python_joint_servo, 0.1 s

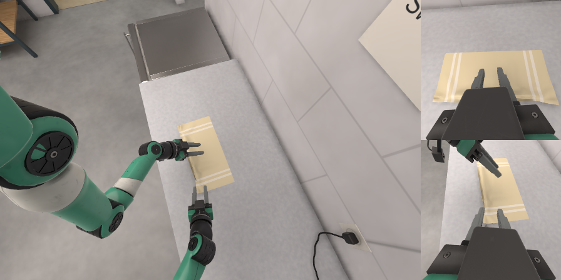R joints -45 -5 89 35 -48 -51, 197 145 103, 12 72 -68, 99 -15 2, 30. L joints 56 -25 100 43 -50 -69, 236 320 74, 70 9 -71, 14 -99 0, 30. Torso joints 535. Base. Head 75 68. Camera 215 54 847, 10 35 -93, 97 -26 0
right.servo_j([-0.790, -0.089, 1.554, 0.603, -0.836, -0.899])
right.gripper.move(0.030)
left.servo_j([0.971, -0.442, 1.739, 0.752, -0.870, -1.207])
left.gripper.move(0.030)
torso.move(0.535)
base.move(0.000, 0.000, 0.000)
head.move(1.306, 1.195)

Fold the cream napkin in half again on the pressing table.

right.servo_j([-0.779, -0.089, 1.554, 0.620, -0.838, -0.908])
left.servo_j([0.981, -0.439, 1.730, 0.783, -0.882, -1.271])
